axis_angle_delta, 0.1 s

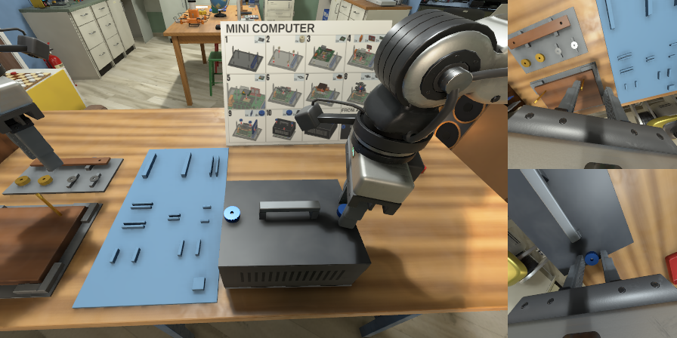R 294 -166 102, 1 0 -100, 93 -36 1, 30. L 409 300 147, 0 0 -100, -57 -82 0, 44. Base. Head -6 45. Camera 121 -8 370, 71 -7 -70, -10 -100 0

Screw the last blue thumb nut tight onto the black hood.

right rotation: 0.00 0.00 1.00 26.5
left position: 0.0 0.0 0.0
